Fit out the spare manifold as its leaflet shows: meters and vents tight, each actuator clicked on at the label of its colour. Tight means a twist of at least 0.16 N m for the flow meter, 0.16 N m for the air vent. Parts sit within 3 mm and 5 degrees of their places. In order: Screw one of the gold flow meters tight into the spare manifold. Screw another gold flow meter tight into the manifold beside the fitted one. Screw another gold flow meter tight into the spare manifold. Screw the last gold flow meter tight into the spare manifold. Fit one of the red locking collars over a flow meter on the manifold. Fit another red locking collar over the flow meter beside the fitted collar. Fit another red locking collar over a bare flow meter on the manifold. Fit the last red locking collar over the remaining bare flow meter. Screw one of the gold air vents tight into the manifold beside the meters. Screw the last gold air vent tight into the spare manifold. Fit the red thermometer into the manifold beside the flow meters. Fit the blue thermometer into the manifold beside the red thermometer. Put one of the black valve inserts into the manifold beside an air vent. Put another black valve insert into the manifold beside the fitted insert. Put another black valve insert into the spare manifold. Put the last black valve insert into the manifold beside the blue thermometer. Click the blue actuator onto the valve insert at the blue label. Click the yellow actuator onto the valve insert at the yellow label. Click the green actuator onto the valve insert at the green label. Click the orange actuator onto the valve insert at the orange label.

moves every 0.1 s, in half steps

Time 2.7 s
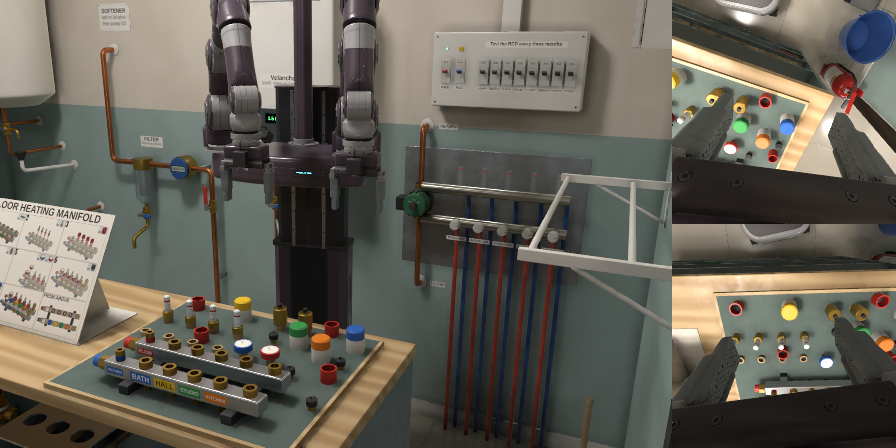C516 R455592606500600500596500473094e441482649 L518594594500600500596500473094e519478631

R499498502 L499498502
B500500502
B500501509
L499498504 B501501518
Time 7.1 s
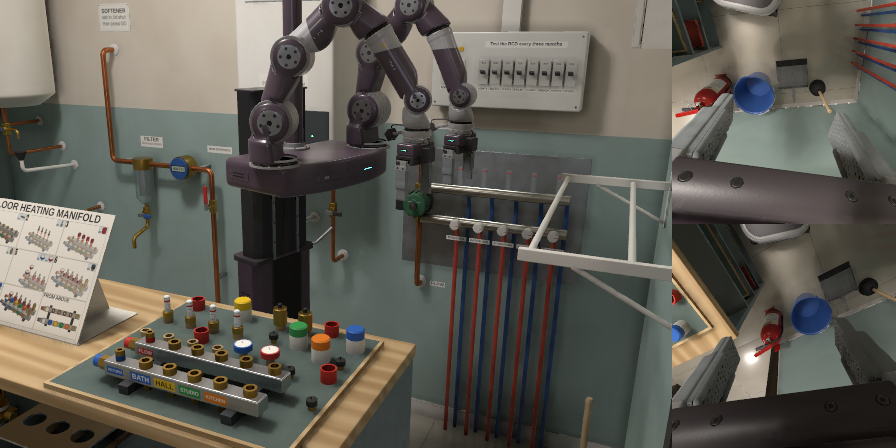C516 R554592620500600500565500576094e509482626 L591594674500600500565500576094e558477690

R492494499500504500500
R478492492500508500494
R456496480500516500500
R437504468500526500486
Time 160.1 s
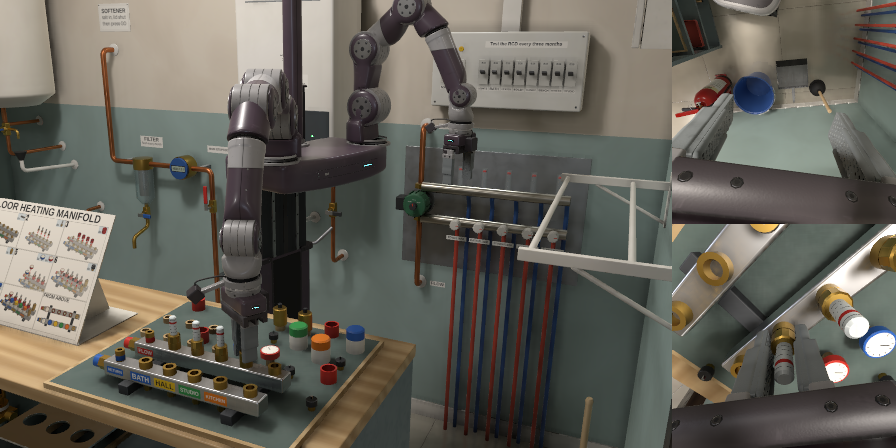C516 R464644513500600500451500587023e465532556 L591594673500600500565500576094e557478690

R499498502500614500500
R499498502500614500500
R499498502499614502500
R499498502499614502500
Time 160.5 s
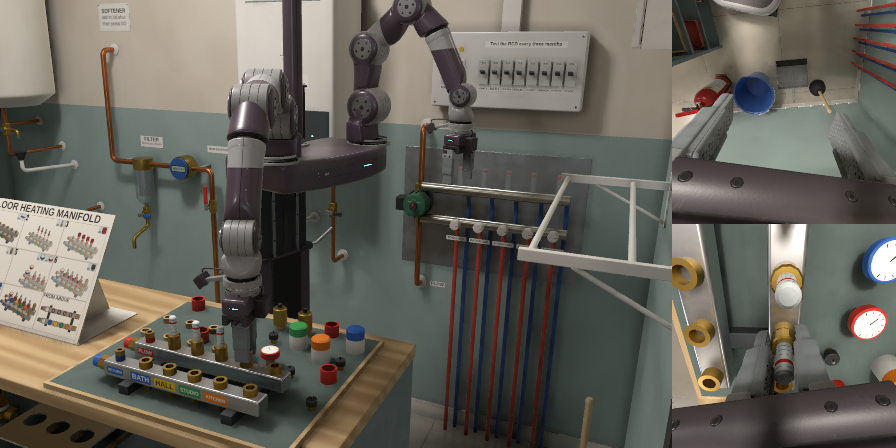C516 R464645514500600500531500595023e465532556 L591594673500600500565500576094e557478690

R499498502500616500500
R499498502500614500500
R500498500500614500500
R500498500498614499500
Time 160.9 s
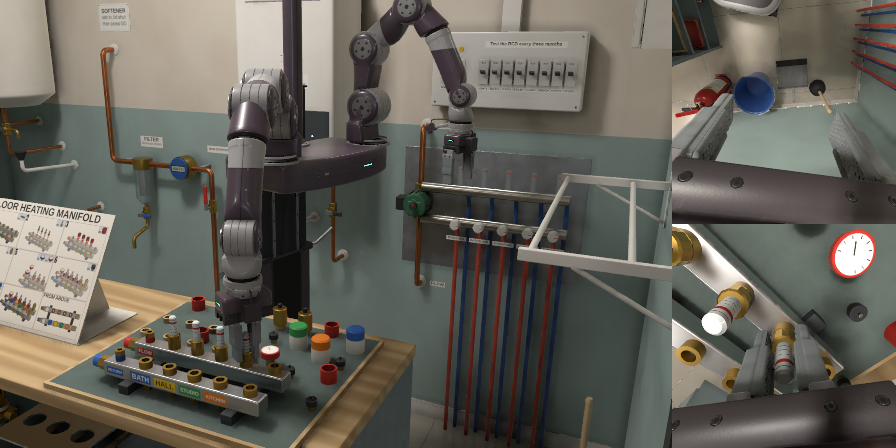C516 R464645514500600500591500542023e465532556 L591594673500600500565500576094e557478690

R500498500497616501500
R500498500500614500500
R498498499500614500500
R498498499499616502500
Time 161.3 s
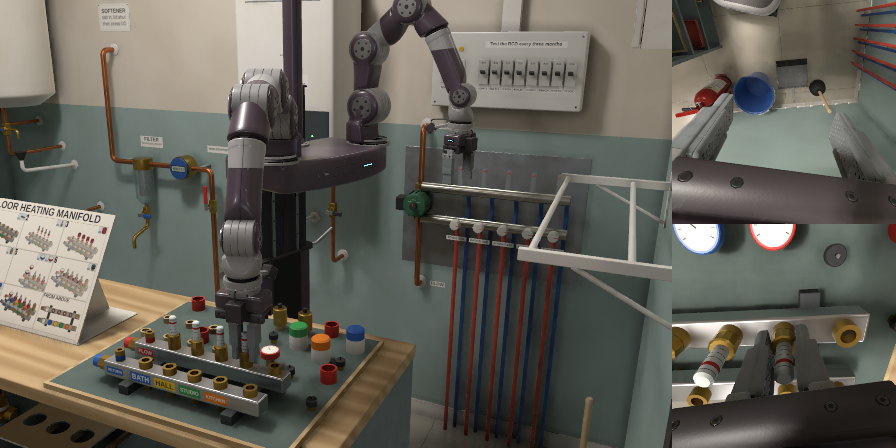C516 R464645514500600500592500462023e465532556 L591594673500600500565500576094e557478690

R497498501499616502500
R497498501500614500500
R497498501500614500500
R497498501499616502500
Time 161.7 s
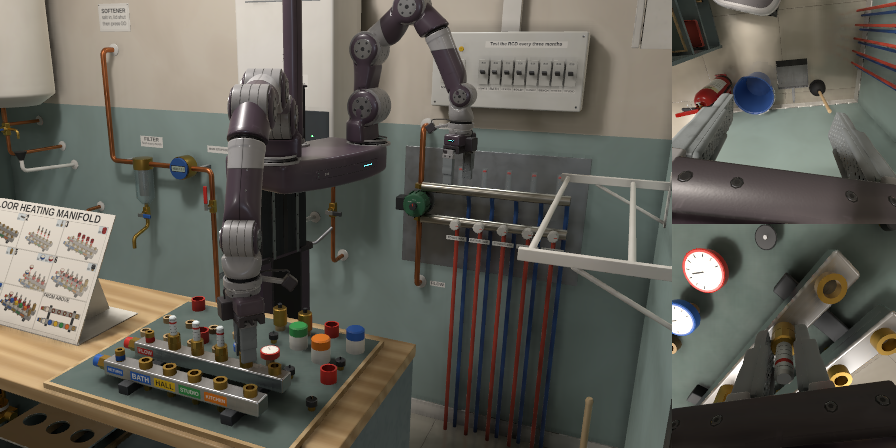C516 R464645513501600500534500406023e465532556 L591594673500600500565500576094e557478690

R499498502499616502500
R499498502499612502500
R499498502498592499500
R499498502498566499500
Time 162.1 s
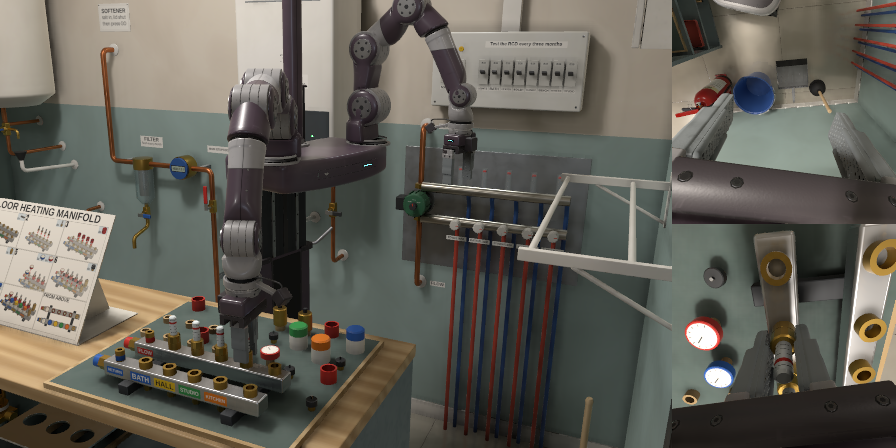C516 R464645514500600500461500408024e465532556 L591594673500600500565500576094e557478690

R499498502500536500500
R500496500500514500500
hold
hold
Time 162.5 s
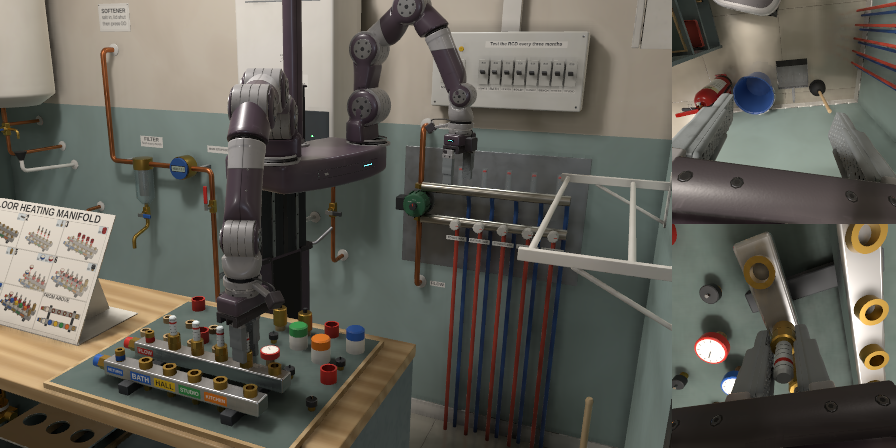C516 R464645514500600500447500415023e465532556 L591594673500600500565500576094e557478690

R500498500500520500500
R500498500500542500500
R499496502498562499500
R499496502498572499500
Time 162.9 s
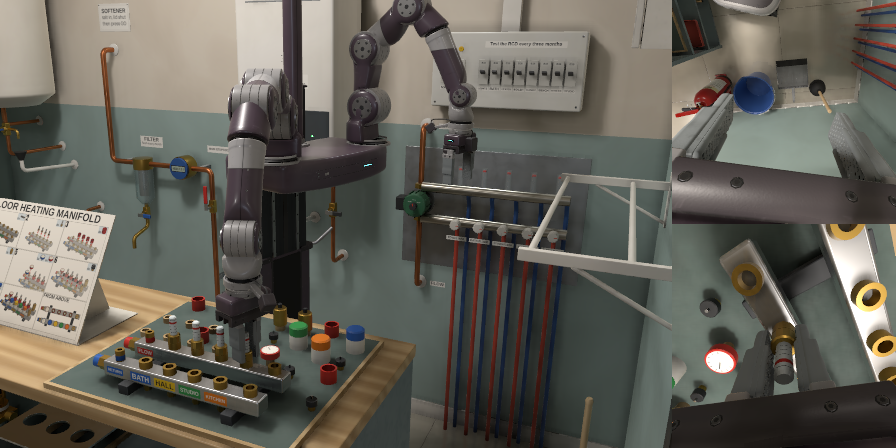C516 R464645513500600500428500431024e465532556 L591594673500600500565500576094e557478690

R499496502500564500500
R499498504500546500500
R499498504499524502500
hold
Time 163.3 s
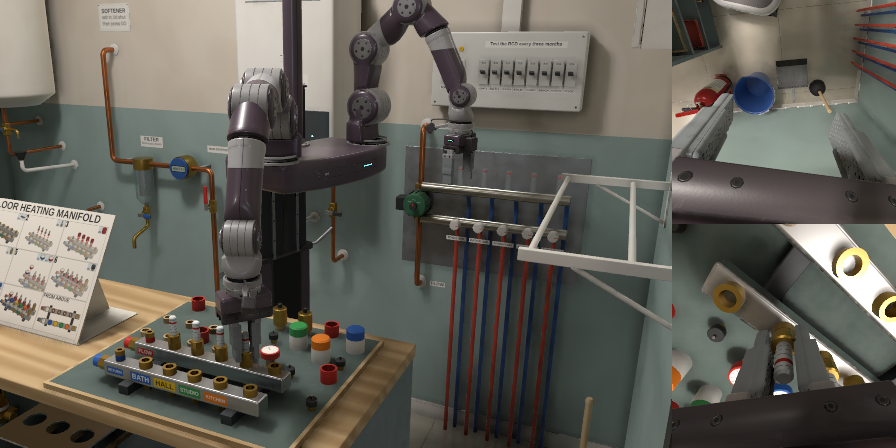C516 R464645513500600500409500458023e465532556 L591594673500600500565500576094e557478690

R499498502500504500500
hold
hold
R499498502500502500515
R499498502500502500514
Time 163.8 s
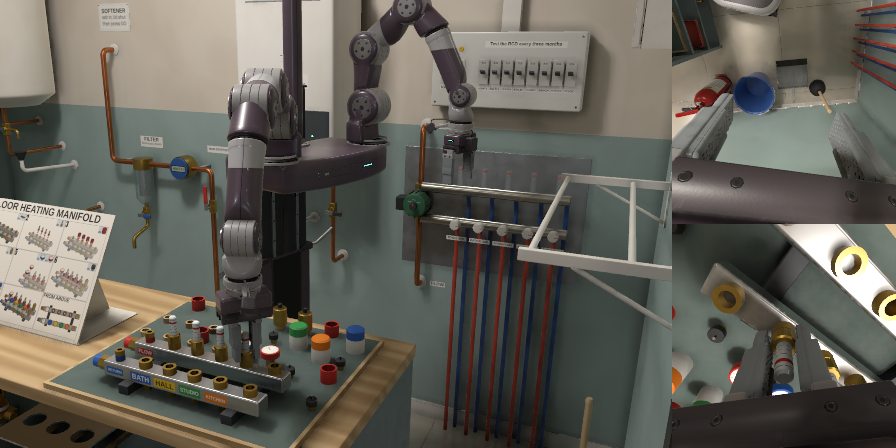C516 R464645513500600500409500459038e466532556 L591594673500600500565500576094e557478690

hold
hold
R499494504
R499486504
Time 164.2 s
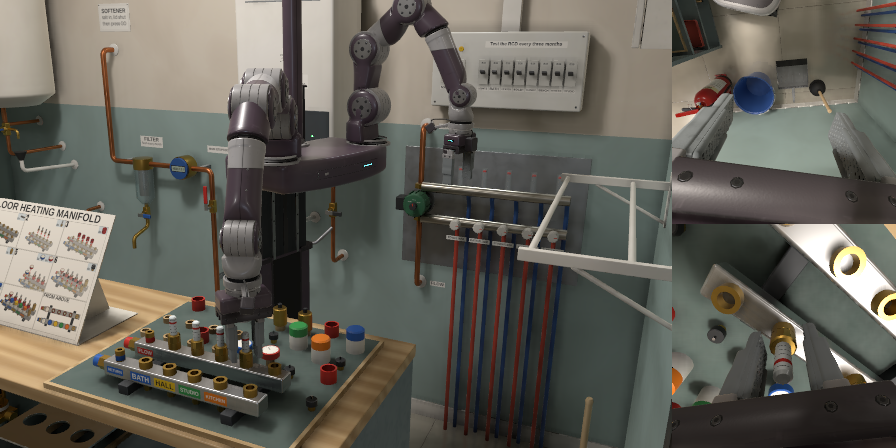C516 R464644513500600500409500460037e465532556 L591594673500600500565500576094e557478690

R501474503
R501452503
R501432503
R502432507500496500500
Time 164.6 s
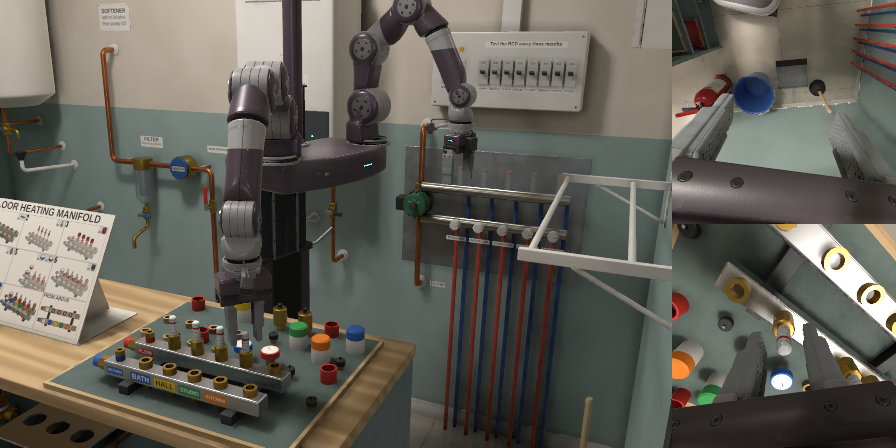C516 R464634513500600500409500459037e466525558 L591594673500600500565500576094e557478690

R507442509500488500504
R528460510502466501500
R551476513502442501505
R572496518502420501500
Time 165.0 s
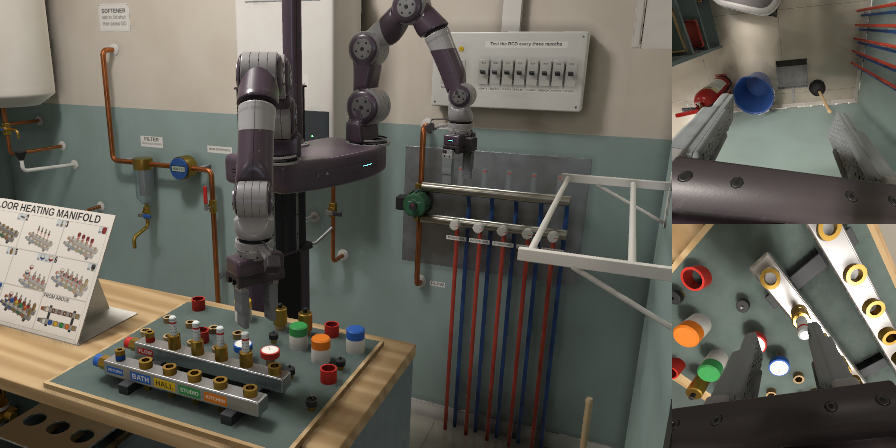C516 R471627515499600500425500434046e469517561 L591594673500600500565500576094e557478690

R582512520500408500505
R586526521501404498500
R584538521501404498500
R582550520501404498500
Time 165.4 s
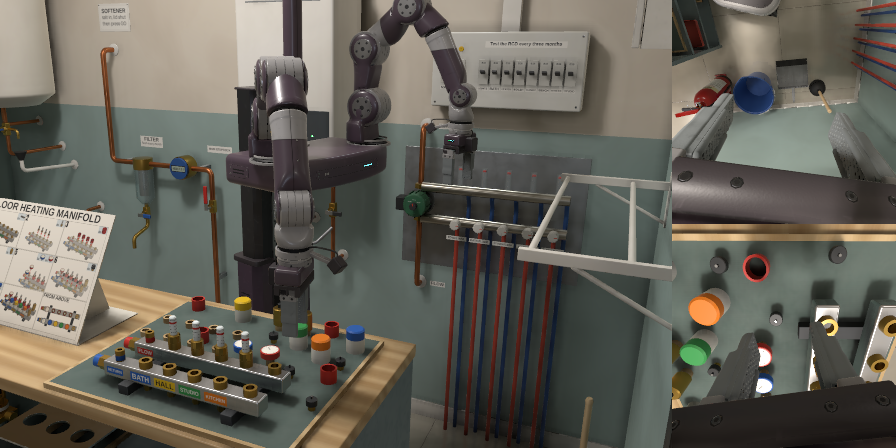C516 R489634519499600500485500401051e480520561 L591594673500600500565500576094e557478690

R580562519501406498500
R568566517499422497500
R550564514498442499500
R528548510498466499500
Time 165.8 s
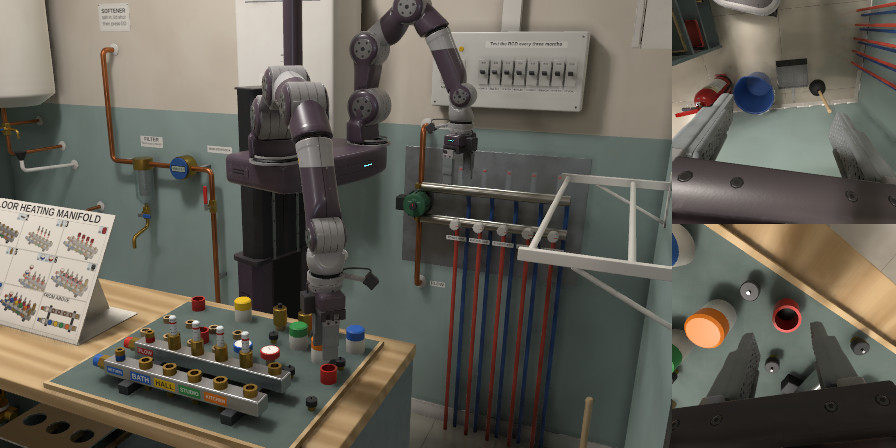C516 R502647522499600500535501406051e490531560 L591594673500600500565500576094e556478690

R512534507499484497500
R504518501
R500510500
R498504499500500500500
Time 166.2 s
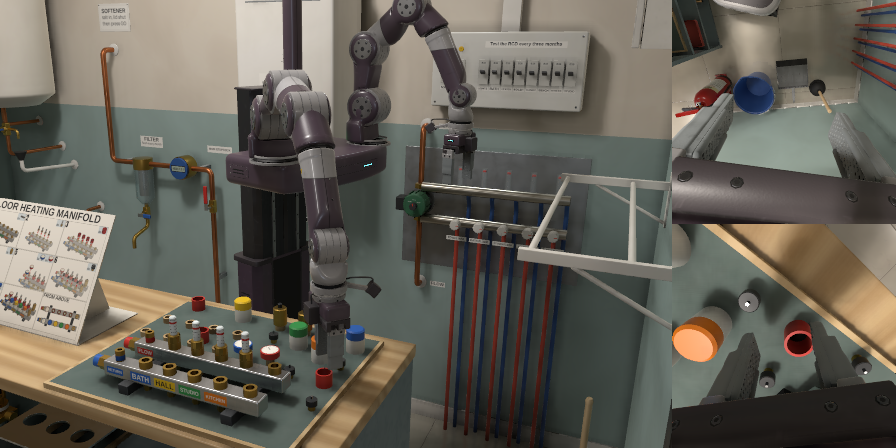C516 R503651522500600500539500408051e491536560 L591594673500600500565500576094e556478690

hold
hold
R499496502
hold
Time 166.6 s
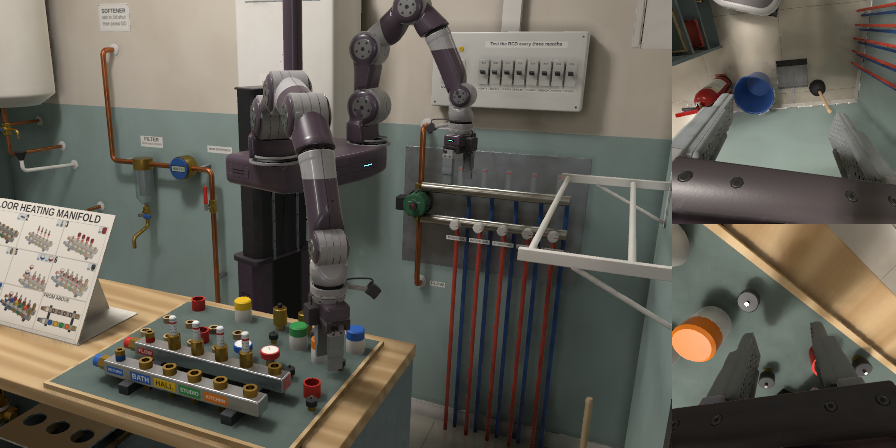C516 R503651522500600500539500408051e491536560 L591594673500600500565500576094e557478690

R499496502
R498488499500498500500
R496480494500492500500
R485474477500476500500
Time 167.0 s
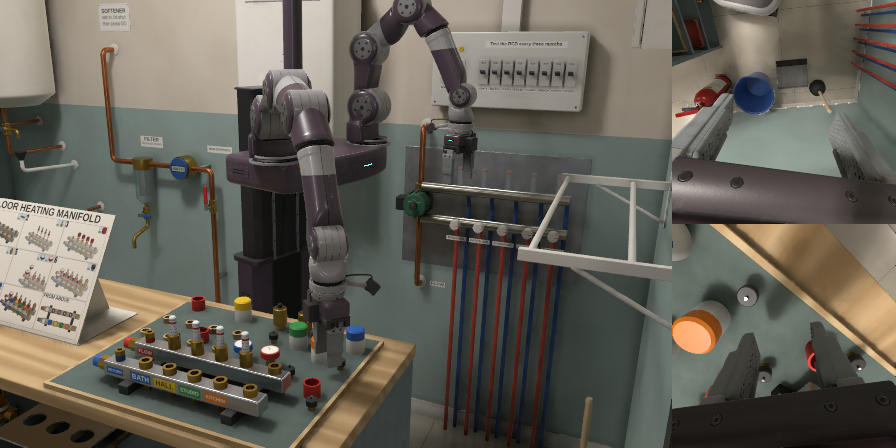C516 R502649521500600500543500410051e491535560 L591594673500600500565500576094e556478690

R474476460500460500500
R470492448500452500500
R469508446500452500500
R478516462500464500500
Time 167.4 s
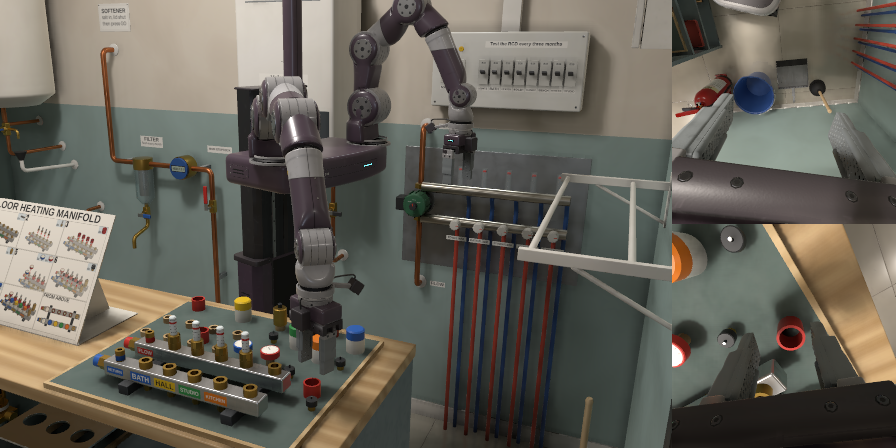C516 R496648510500600501570500429051e486539557 L591594673500600500565500576094e557478690

R488518481498480499500
R496514494497492501500
R498506499
R499500502
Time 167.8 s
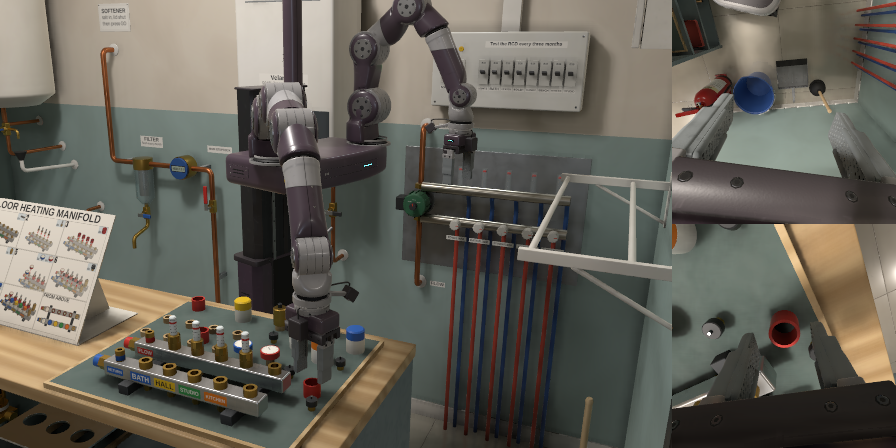C516 R495651508500600500574500433051e485544556 L591594673500600500565500576094e557478690

hold
hold
R499514502
R499528502
R499532502
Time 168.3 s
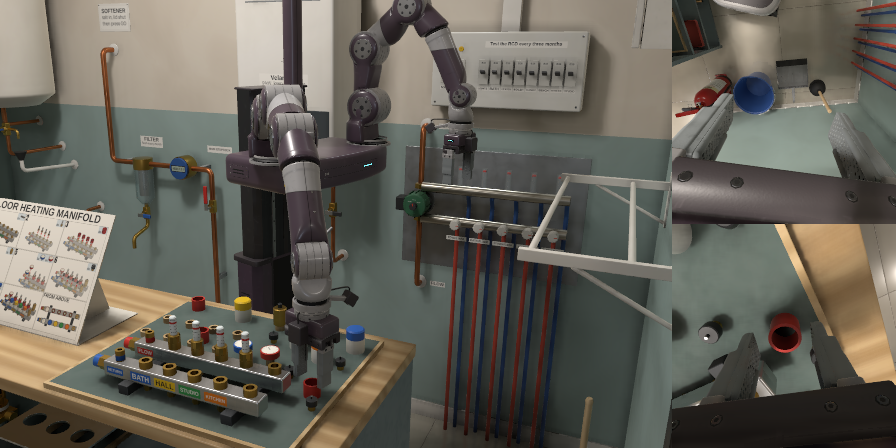C516 R495654508500600500574500433051e485547556 L591594673500600500565500576094e556478690

R499524502500500500460
R499512502498500499460
R499502502498500499460
R499498504500500500490
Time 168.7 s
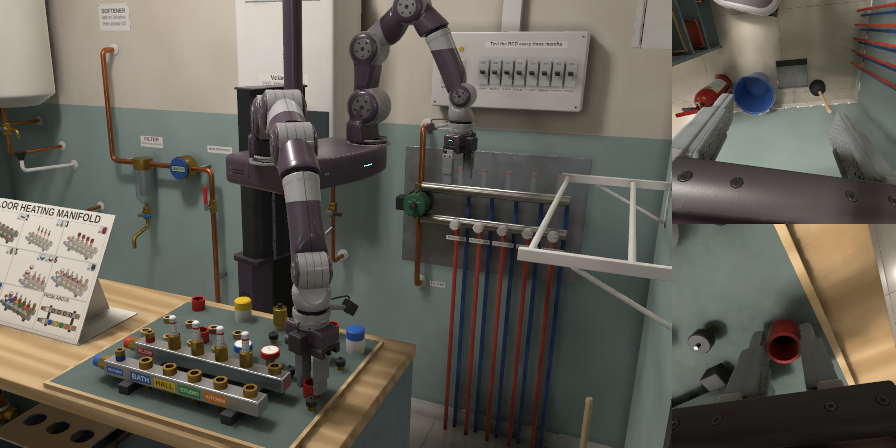C516 R495658508500600500574500433032e485550556 L591594673500600500565500576094e556478690

R499496504500500500490
R499486502500500500490
R499472502
R492448504500502500500
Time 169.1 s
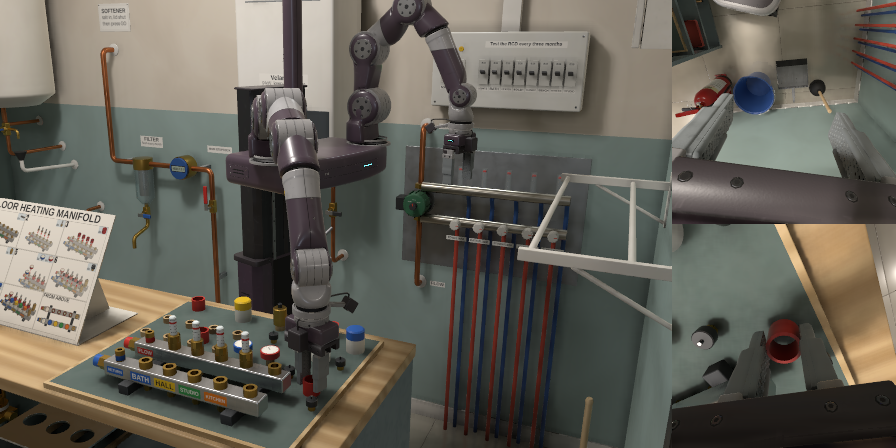C516 R495655508500600500574500433032e485548556 L591594673500600500565500576094e557478690

R481428506500506500500
R458410510500512500500
R437402515502520501500
R420404519502526501500
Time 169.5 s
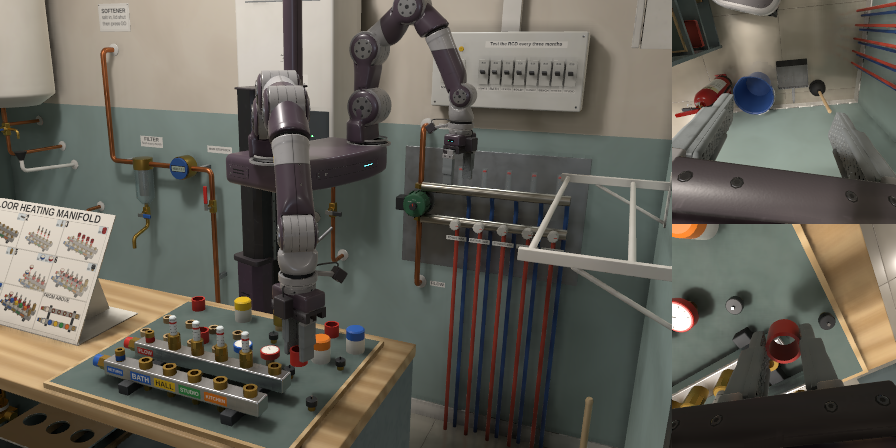C516 R487639509500600499568499427032e480530557 L591594673500600500565500576094e557478690

R411414522502530501500
R411430520502530501500
R419450517502528501500
R438480513502520501500
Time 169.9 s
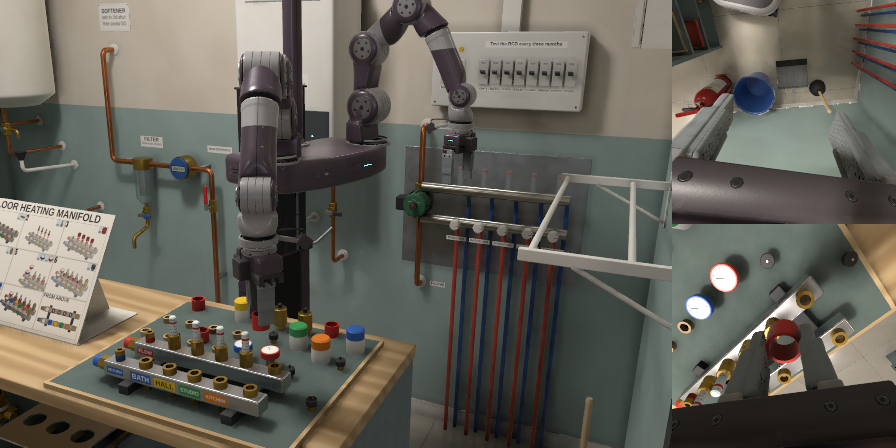C516 R470624513500600499552499415032e469516561 L591594673500600500565500576094e557478690

R457508507502514501500
R477536504
R491552501
R497548501
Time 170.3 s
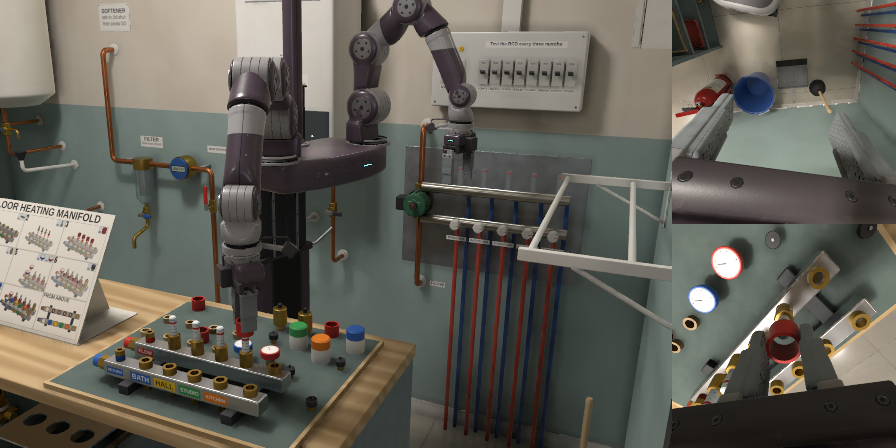C516 R464630513500600501547501412032e466521559 L591594673500600500565500576094e557478690

R497534503
R499520504
R499510504
hold
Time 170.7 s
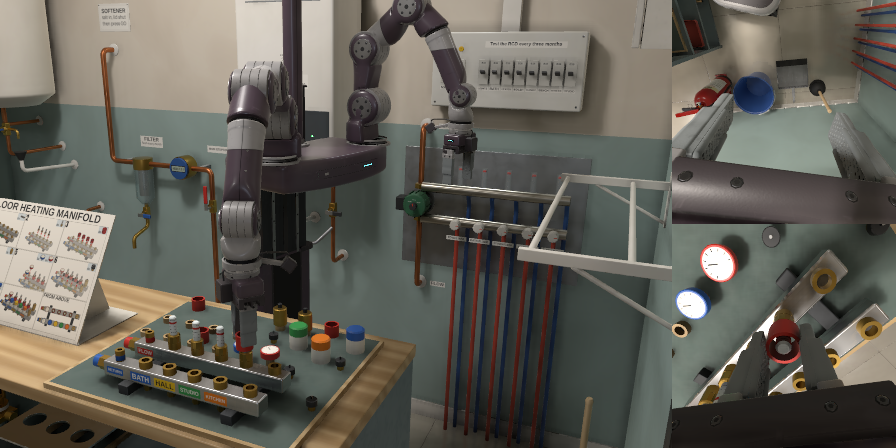C516 R464636513500600500547500412032e465525558 L591594673500600500565500576094e557478690

hold
hold
R500504504
R500514504
R500524504
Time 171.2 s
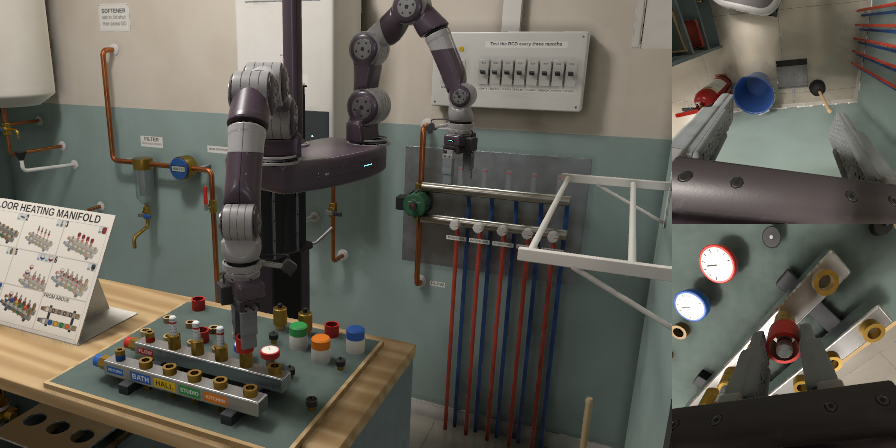C516 R464638514500600501547501412032e465527558 L591594673500600500565500576094e557478690

R501526503e500518489 Le500502500
R499528502
R499522502
R499516502
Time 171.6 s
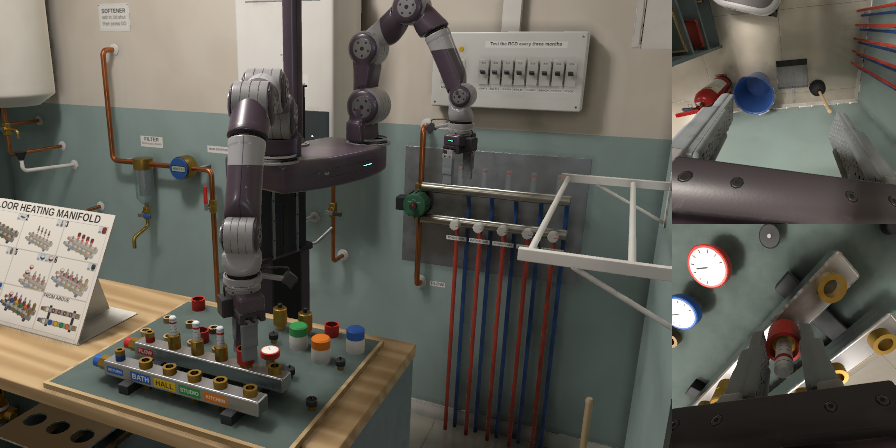C516 R464644513500600501547501412032e465531556 L591594673500600500565500576094e557479690

R499508502
hold
hold
hold
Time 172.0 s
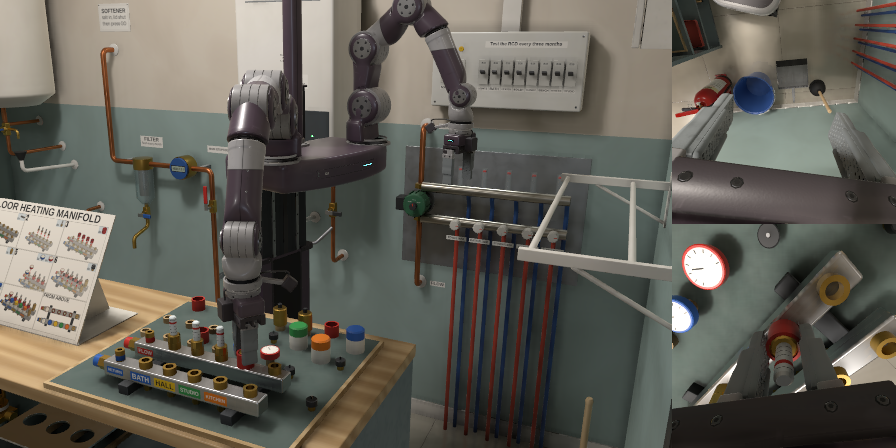C516 R464645513500600500547500412032e465532556 L591594673500600500565500576094e556479690

R499498502498502499514
hold
R499498504500500500500
hold
R500490504
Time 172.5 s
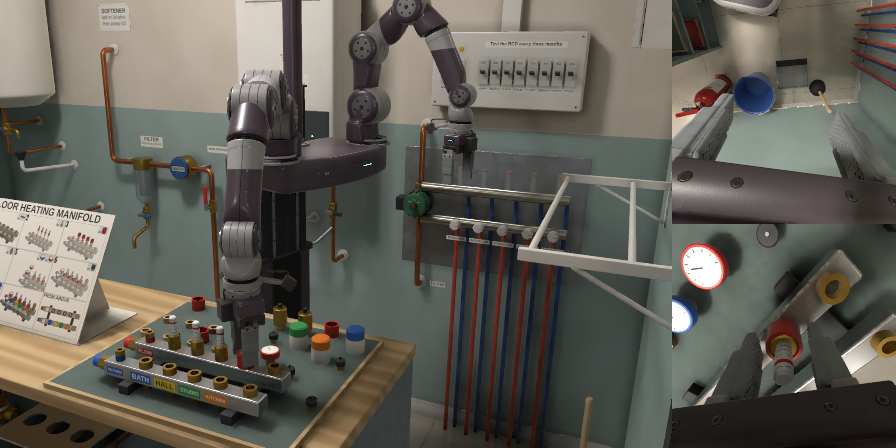C516 R464645513500600500546500411046e465532556 L591594673500600500565500576094e557479690

R500480504
R500460504
R500436504
R500426506
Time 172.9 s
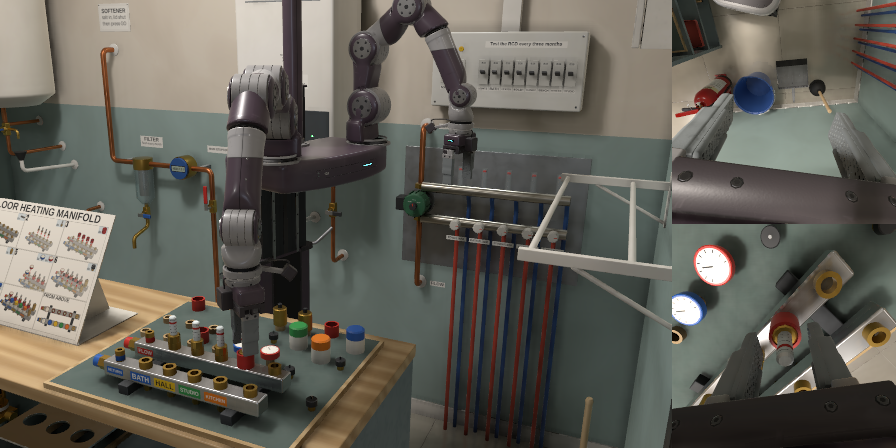C516 R464638514500600500546500411046e465526557 L591594673500600500565500576094e556479690

R497434509500498500500
R486452525500492500504
R470468546502484501500
R454488572502476501500
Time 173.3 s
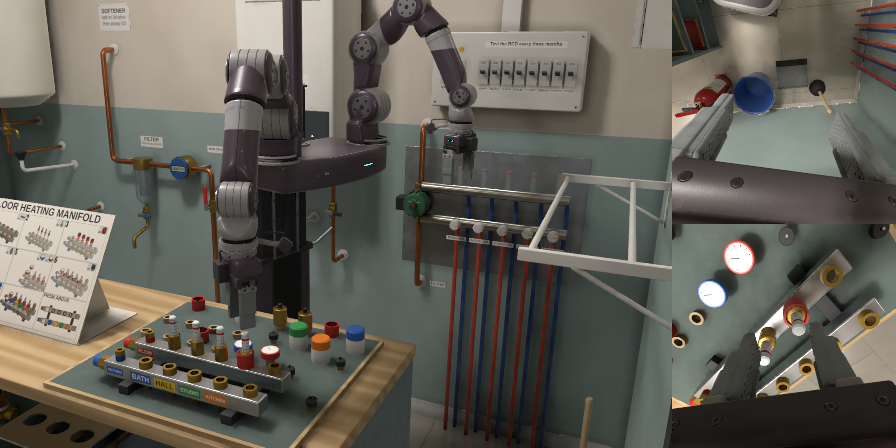C516 R461628518500600500551500414050e464515561 L591594673500600500565500576094e557479690

R439510595500468500500
R430526606500464500500
R429536610502462501500
R430546608502464501505
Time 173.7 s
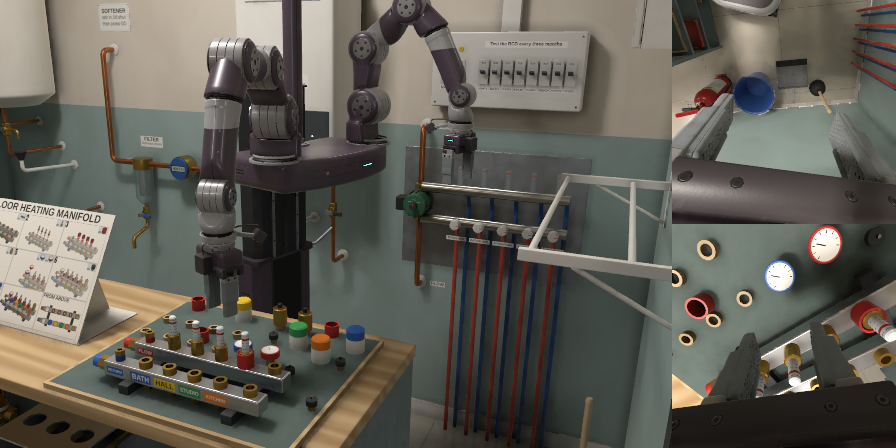C516 R448632539500600499571499429050e454511567 L591594673500600500565500576094e557479690

R432556607502464501500
R440560597502468501500
R451558580499472502497
R465548560499480502500
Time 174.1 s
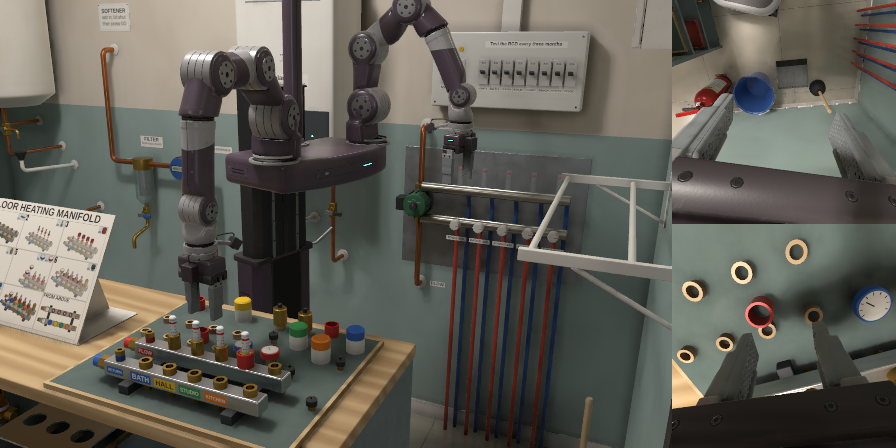C516 R435644558500600500585500448053e441518570 L591594673500600500565500576094e557479690

R479536539500488500500e475536514 Le500502500
R489524519500494500500e489526511
R497516509e498518510 Le502500501
R499508504500498500500
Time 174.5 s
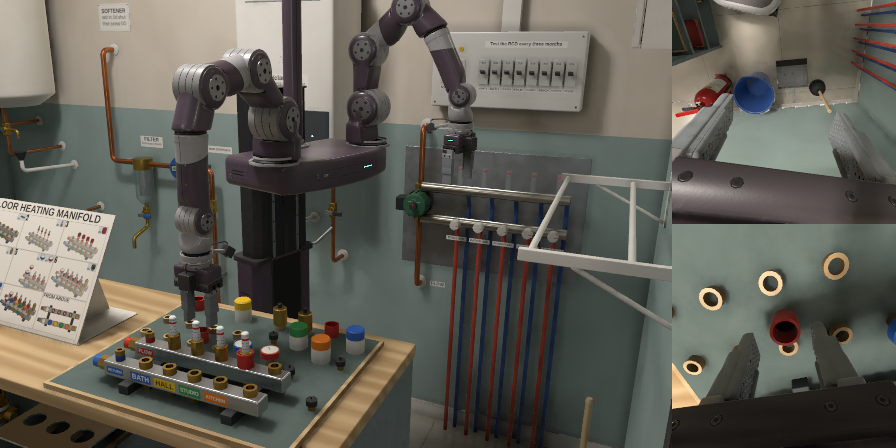C516 R432650563500600500588500453052e437524573 L591594673500600500565500576094e556479691

hold
hold
hold
R500514500
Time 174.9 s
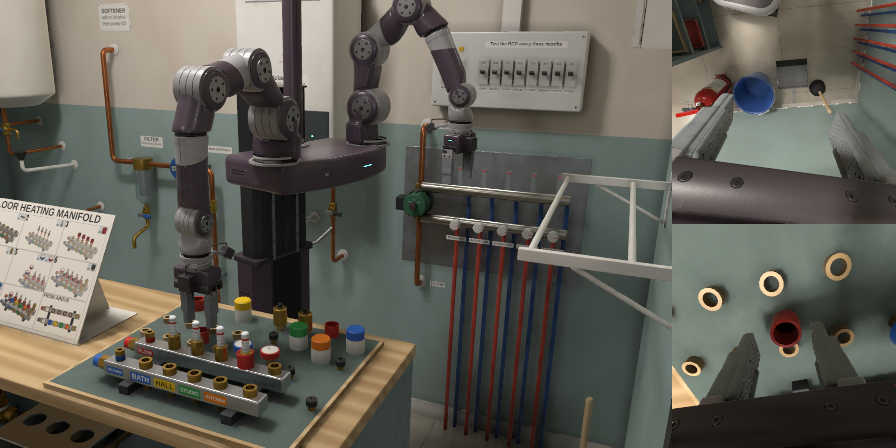C516 R432651563500600500589500453052e437524573 L591594673500600500565500576094e557478690

R501530498e503532503 Le500498500
R502532501e504536506 Le500498500
R501526503500500500460e502528505 Le500498500
R501514503499500502460
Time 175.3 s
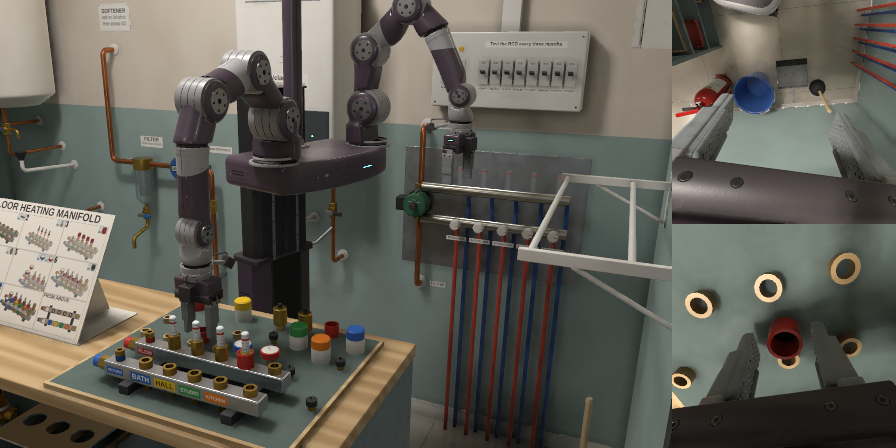C516 R432657563500600500589500453043e437531573 L591594673500600500565500576094e557478690

R501504503499500502460
R501500503500500500490
R501498503500500500490
R499488502500500500490
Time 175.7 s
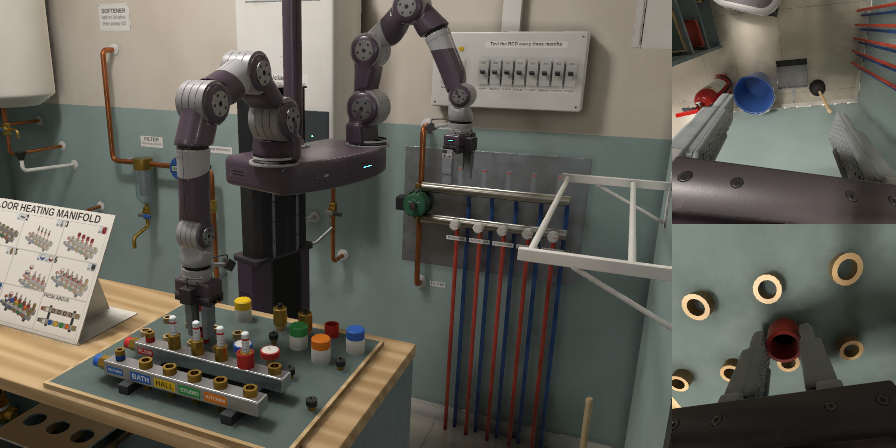C516 R432658563500600500589500454031e438531573 L591594673500600500565500576094e557478690

R500476500
R503456493500496500500
R509440482500490500500
R518426458500476500500
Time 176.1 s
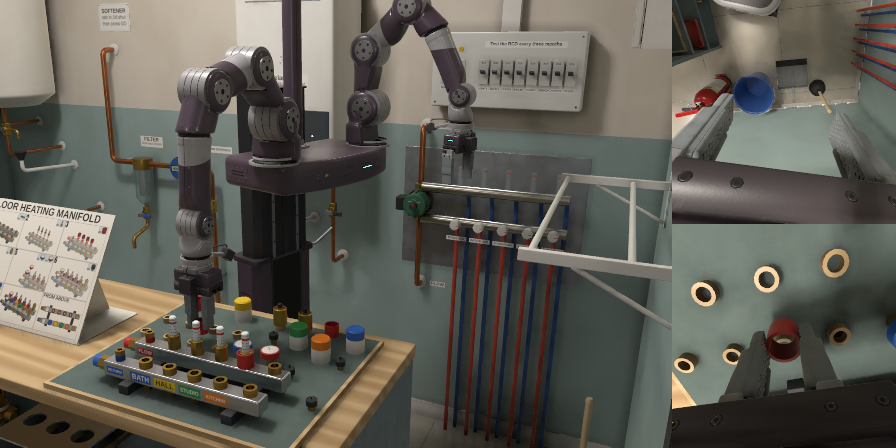C516 R433650561500600500590500456031e440524574 L591594673500600500565500576094e557478690

R530420436500460500500
R540422415501450498500
R547430402501446498500
R550436395501442498500
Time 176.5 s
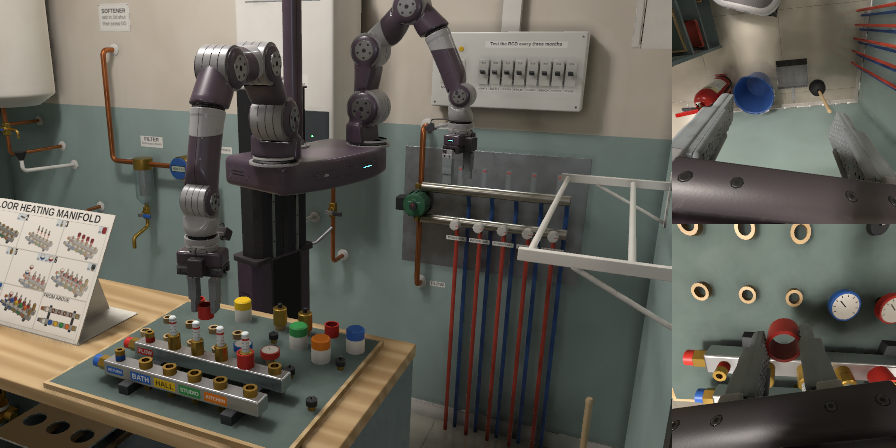C516 R440634544499600500599501487031e449513572 L591594673500600500565500576094e557478690

R549444397500440500500
R544456405498444499500
R537470418499452497500
R527490440499464497500
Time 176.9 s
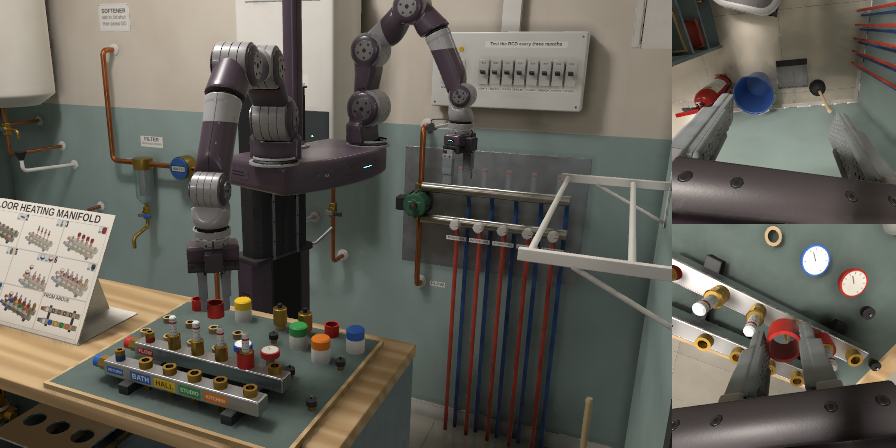C516 R449625525500600501596500526031e457513567 L591594673500600500565500576094e557478690

R518508464498478499500
R508532484498490499500
R504546495
R501544503
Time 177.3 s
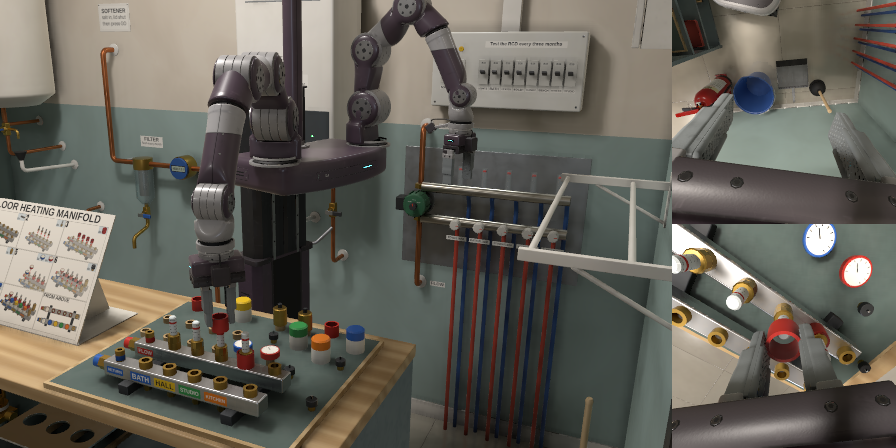C516 R451631519500600500593500536031e458520563 L591594673500600500565500576094e557478690

R500532504
R499518504
R499510504
hold
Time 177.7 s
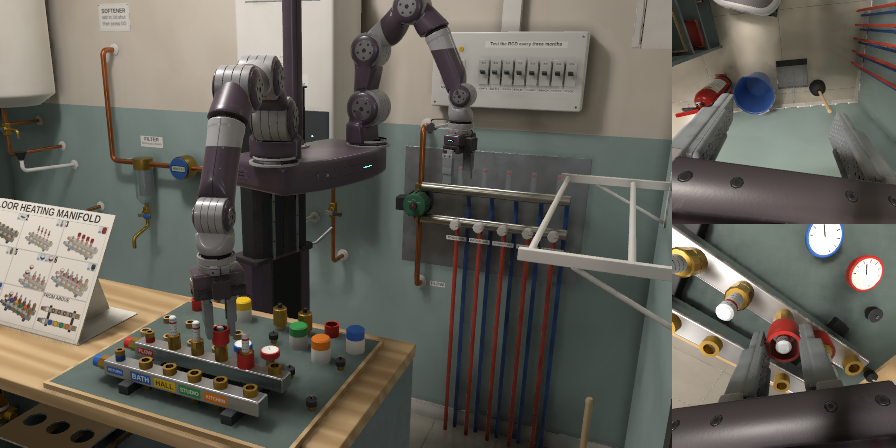C516 R451636519500600500593500536031e458524562 L591594673500600500565500576094e557478690

hold
hold
R501504503
R501514503
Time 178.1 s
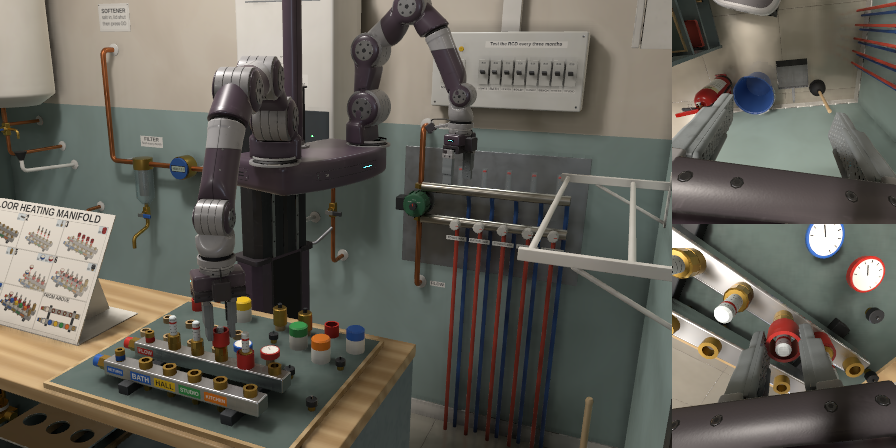C516 R452637519500600500593500536031e458524562 L591594673500600500565500576094e557478690

R501524503
R501528503
R499528504
R499526504
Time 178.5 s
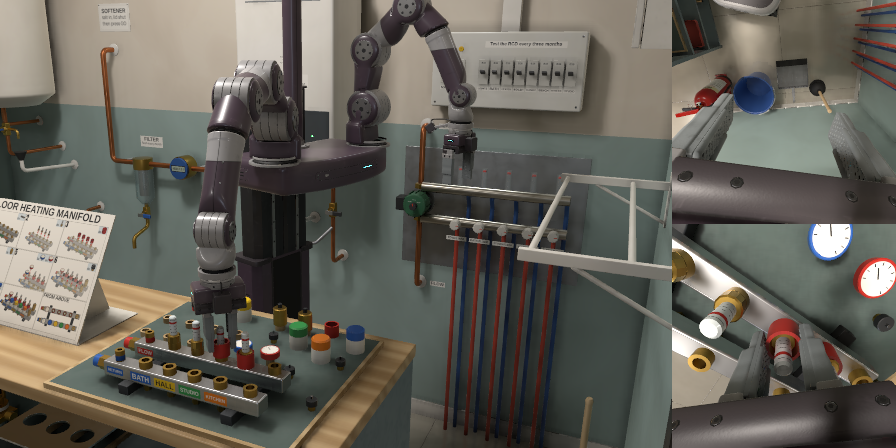C516 R451643519500600500593499536031e458529560 L591594673500600500565500576094e557478690

R499516504
R499508504
hold
hold
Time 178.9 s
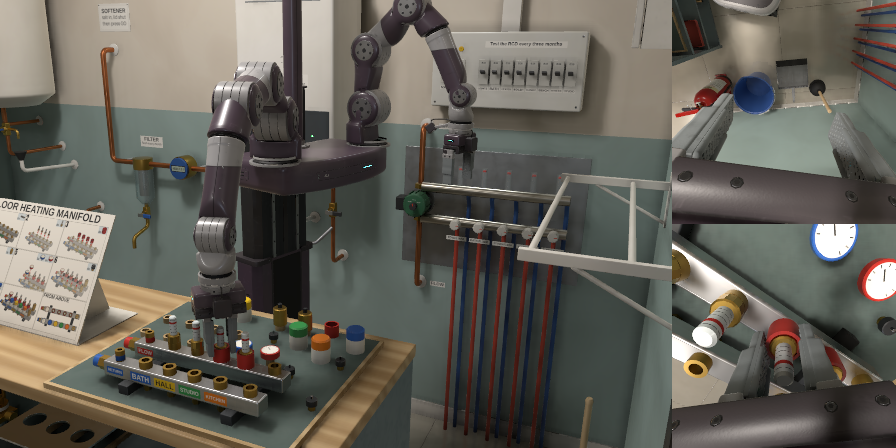C516 R451645519500600500593500536031e457531560 L591594673500600500565500576094e557478690

hold
R500500504500500500515
hold
hold
hold
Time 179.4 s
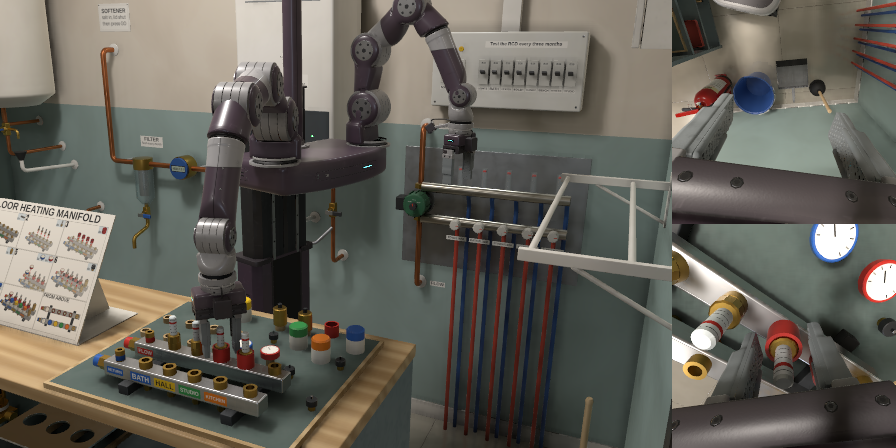C516 R451645520500600500593500536046e457532560 L591594673500600500565500576094e557478690

R499494502
R499486502
R499472502
R499448504
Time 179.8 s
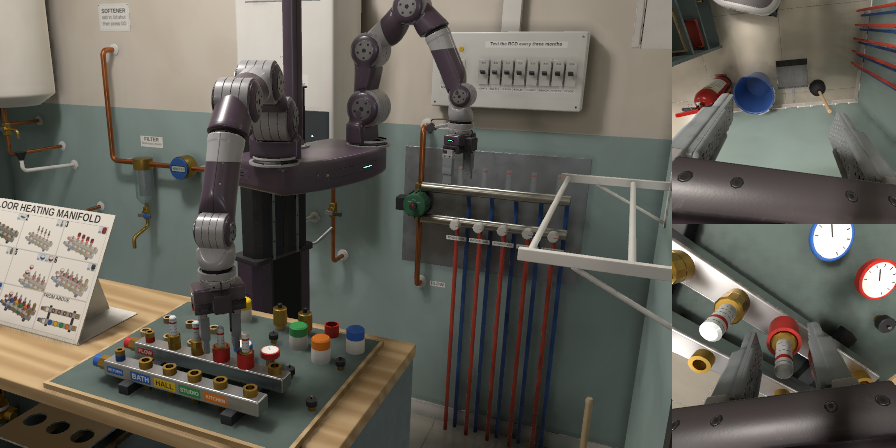C516 R451642519500600500593500536046e457529561 L591594673500600500565500576094e557478690

R500430504
R504430508
R512444513502496501500
R529462530502488501500
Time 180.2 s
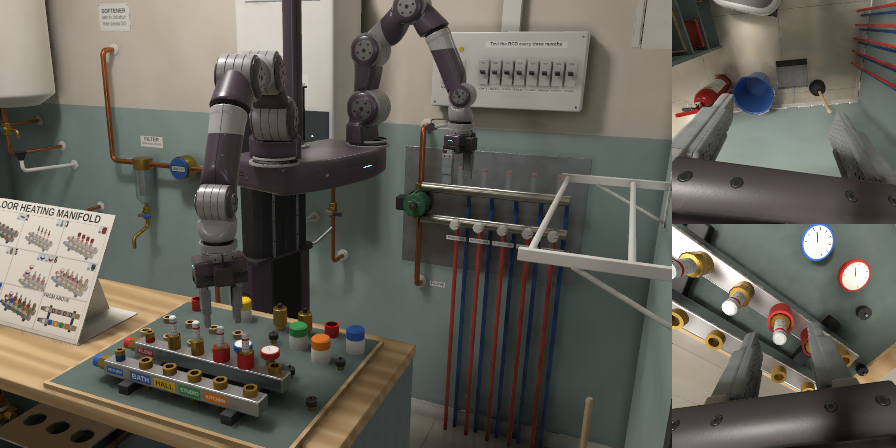C516 R453629521500600500592500538046e458519564 L591594673500600500565500576094e557478690

R550478550500482500503
R569496573500474500500
R584508589500468500504
R590520596503466499500
